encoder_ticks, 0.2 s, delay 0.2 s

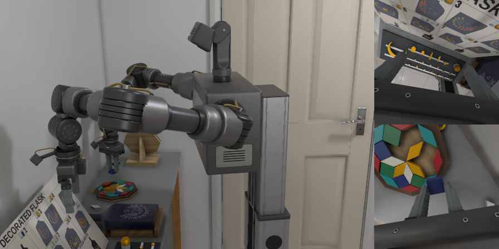R joints 97 50 -117 108 -68 -3 96, 473 -365 84, 0 -1 -100, 78 -63 0, 28. L joints 115 37 -108 100 -84 19 151, 532 292 270, 0 0 -100, 0 -100 0, 110. Torso joints 807. Base. Camera 309 1408 814, -9 -95 -29, -99 10 -3
3149,2613,715,3278,1275,2017,3138,28,3352,2467,816,3187,1097,2260,3768,110,807,0,0,2048

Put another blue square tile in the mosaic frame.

3143,2586,697,3290,1301,2002,3097,24,3352,2467,816,3187,1096,2261,3768,110,806,0,0,2048
